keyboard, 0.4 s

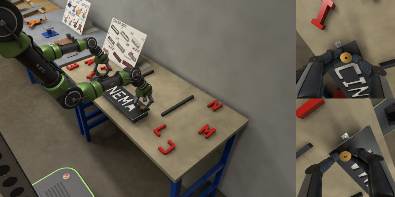R -34 886 986, -9 100 -1, -98 -9 -18, 23, tips 0 -23 145, 12 17 146, -12 18 146. L -310 887 1317, -10 100 -1, 98 10 15, 24, tips 0 24 146, 12 -17 147, -12 -18 146. Base. Camera 961, 0 64 77, 100 0 0

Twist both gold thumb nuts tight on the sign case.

R> s1 e48 x18 thumb 0 9 -4 index 0 -8 -2 middle 0 -8 -3 L> d1 w1 e49 x20 thumb 0 -17 -8 index 0 12 -6 middle 0 13 -5
